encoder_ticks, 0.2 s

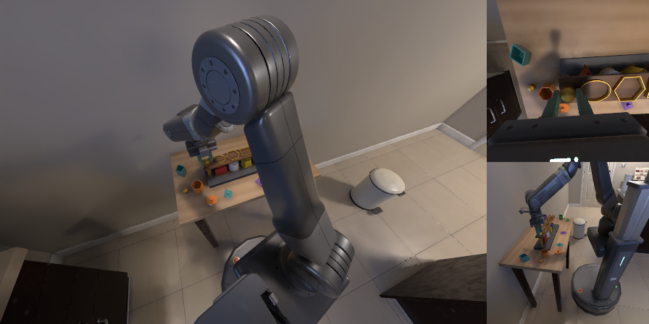R joints -104 40 84 0 56 27, -5 513 959, 0 0 -100, 98 -22 0, 31. Torso joints 485. Base. Head 54 52. Camera -128 63 1519, 36 49 -79, 81 -58 0
859,2507,2999,2048,2687,2356,31,485,0,0,2048,2668,2644

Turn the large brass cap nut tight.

860,2507,2997,2048,2689,2674,0,485,0,0,2048,2667,2644
